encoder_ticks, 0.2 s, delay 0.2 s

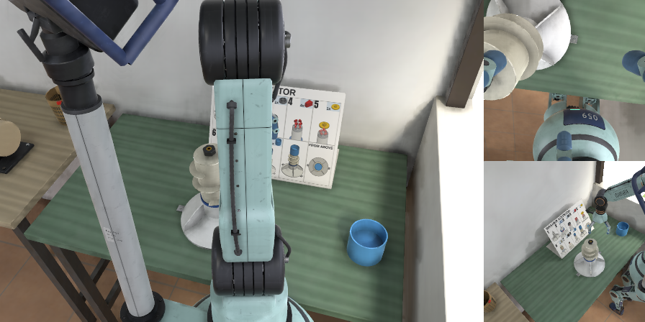R joints -18 -2 121 -2 54 131, 331 110 310, -1 1 -100, -36 -93 -1, 118, tips 0 -67 147, 58 33 147, -58 33 147. Torso joints 280. Base. Camera -386 -148 976, 67 26 -69, 30 -95 -7
1839,2024,3427,2022,2660,3533,118,0,-67,147,58,33,147,-58,33,147,280,0,0,2048

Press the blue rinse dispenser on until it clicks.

2012,2056,3489,2041,2563,3352,118,0,-66,146,58,33,146,-58,34,147,280,0,0,2048
